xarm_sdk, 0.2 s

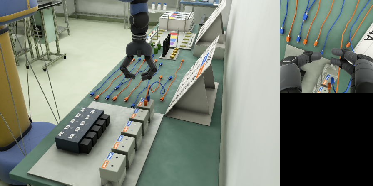R 916 -247 121, 0 0 -100, 96 30 0, 25, tips 0 -24 159, 15 23 161, -15 22 160. Camera 1176 -1233 622, -22 84 -49, 97 26 2
arm.set_servo_cartesian([915.9, -247.0, 121.4, 179.9, -0.1, 107.3])
arm.set_gripper_position(137)
arm.move_thumb(0.0, -24.4, 158.7)
arm.move_index(15.2, 22.8, 160.5)
arm.move_middle(-15.2, 22.5, 160.3)

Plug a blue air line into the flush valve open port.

arm.set_servo_cartesian([911.2, -275.5, 91.5, 179.5, 0.0, 95.3])
arm.set_gripper_position(136)
arm.move_thumb(0.0, -24.2, 158.5)
arm.move_index(15.2, 23.2, 160.5)
arm.move_middle(-15.2, 23.0, 160.2)
